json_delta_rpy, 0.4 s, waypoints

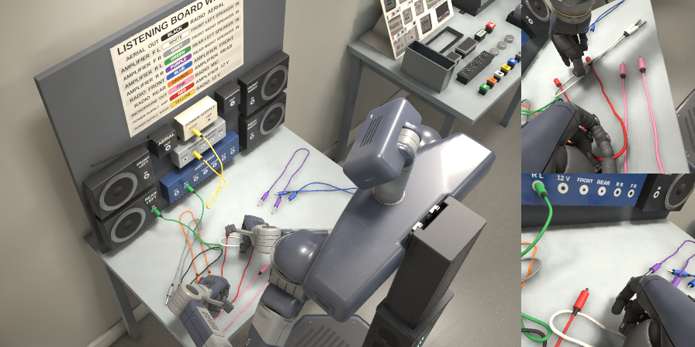R 417 58 25, 25 22 -94, 66 -75 0, 26, tips 16 18 107, 16 76 108, 6 44 74, -10 40 66, -21 39 60. L 306 245 18, -16 -7 -98, -44 90 1, 0, tips 18 -38 106, 20 -50 108, 6 -45 63, -10 -43 55, -22 -42 50. Base. Camera -272 718 1571, 42 -45 -79, -71 -70 2

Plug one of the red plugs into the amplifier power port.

{"right": {"position": {"x": 6.1, "y": 3.6, "z": -27.6}, "rotation": {"roll": 0.0, "pitch": -0.1, "yaw": 0.0}, "grip": 0.29, "thumb": {"thumb_x": -0.3, "thumb_y": -0.6, "thumb_z": 0.0}, "index": {"index_x": 0.0, "index_y": 0.4, "index_z": -0.1}, "middle": {"middle_x": 0.0, "middle_y": 0.0, "middle_z": 0.1}, "ring": {"ring_x": 0.0, "ring_y": 0.1, "ring_z": -0.3}, "little": {"little_x": -0.6, "little_y": -0.3, "little_z": 0.2}}, "left": {"position": {"x": 0.0, "y": -0.1, "z": 0.0}, "thumb": {"thumb_x": 1.1, "thumb_y": -9.3, "thumb_z": -5.4}, "index": {"index_x": 0.5, "index_y": 8.2, "index_z": -5.8}, "middle": {"middle_x": 0.0, "middle_y": 0.0, "middle_z": -0.5}, "ring": {"ring_x": 0.1, "ring_y": 0.4, "ring_z": 0.2}, "little": {"little_x": 0.7, "little_y": 0.9, "little_z": 0.8}}}
